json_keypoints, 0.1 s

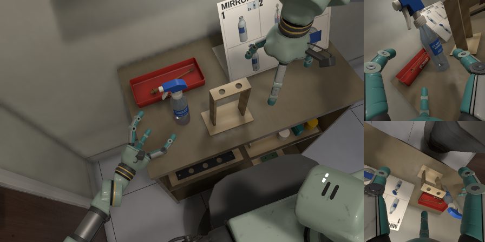R 384 -113 328, 0 0 -100, 5 100 0, 142, tips 0 -83 146, 71 41 146, -71 41 146. L 455 232 110, 68 -73 -7, -74 -68 0, 127, tips 0 71 146, 62 -36 146, -62 -36 146. Base. Camera 83 176 883, 42 -5 -90, -32 -94 -10
{"right": {"points": [384.5, -113.1, 448.4, 380.0, -193.5, 328.0, 388.9, -31.7, 328.7], "thumb": [0.0, -82.6, 146.5], "index": [70.8, 41.2, 146.1], "middle": [-71.1, 41.0, 146.2]}, "left": {"points": [373.5, 320.2, 117.8, 400.7, 182.5, 110.1, 508.5, 281.8, 109.6], "thumb": [0.0, 71.3, 146.2], "index": [61.9, -35.6, 146.3], "middle": [-61.6, -35.7, 146.2]}, "base": [0.0, 0.0, 0.000]}

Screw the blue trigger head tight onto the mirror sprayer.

{"right": {"points": [372.5, -136.4, 448.4, 373.5, -217.0, 328.1, 371.1, -54.9, 328.7], "thumb": [0.0, -81.8, 146.6], "index": [71.4, 40.6, 145.9], "middle": [-71.1, 40.8, 146.3]}, "left": {"points": [369.3, 332.6, 126.3, 396.5, 195.1, 116.1, 504.2, 294.4, 116.2], "thumb": [0.0, 71.2, 146.2], "index": [61.7, -35.3, 146.3], "middle": [-61.4, -35.5, 146.3]}, "base": [0.1, 0.1, 0.000]}
